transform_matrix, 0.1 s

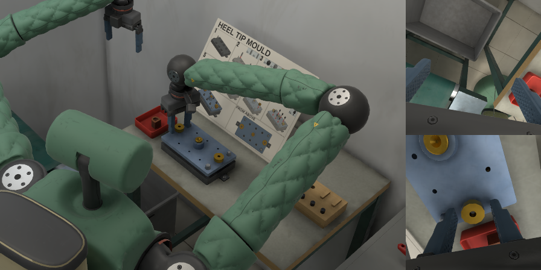R 590 128 70, -1 0 -100, -92 39 1, 45. L 719 439 183, 1 0 -100, 0 -100 0, 110. Camera -594 -631 1283, 65 37 -66, 54 -84 6
right matrix: -0.395 -0.919 -0.014 0.590 -0.919 0.395 0.002 0.128 0.004 0.014 -1.000 0.070; gripper: 0.045
left matrix: 1.000 0.001 0.005 0.719 0.001 -1.000 -0.001 0.439 0.005 0.001 -1.000 0.183; gripper: 0.110

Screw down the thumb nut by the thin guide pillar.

right matrix: -0.396 -0.918 -0.014 0.591 -0.918 0.396 0.002 0.128 0.004 0.014 -1.000 0.070; gripper: 0.041
left matrix: 1.000 0.001 0.005 0.719 0.001 -1.000 0.000 0.439 0.005 0.000 -1.000 0.183
